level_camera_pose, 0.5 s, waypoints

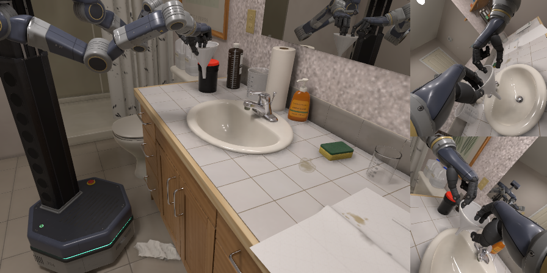R -15 228 1107, 21 89 41, 41 -46 79, 30, tips 15 24 124, 24 69 125, 6 70 125, -10 41 63, -22 39 57. L -50 227 1191, 44 88 -19, -74 47 48, 0, tips 15 -41 124, 24 -55 125, 6 -54 125, -10 -43 56, -22 -42 51. Camera 1324, 2 49 87, 100 -3 0
R496557527521589541541454579030t500500500i500500500m500500500r500500500l500500500 L487557548544588481426547548000t500500500i500500500m500500500r500500500l500500500

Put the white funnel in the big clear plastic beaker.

R486550515520591536546459579030t500501500r500499503l500500502 L489556550t502475488i497511495m499514492r500501500l501501500
